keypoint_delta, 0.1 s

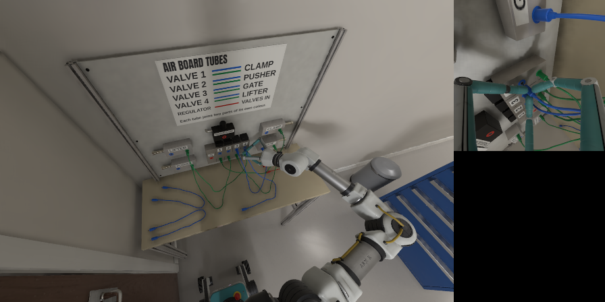R 82 705 522, -65 48 59, -33 53 -78, 10, tips 0 -10 167, 11 5 167, -11 6 167. Base. Head -16 53. Camera 865, 0 80 59, 100 0 0

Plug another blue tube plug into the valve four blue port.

R499501505497504494504494510t500501500i488499493m512499494 E500500
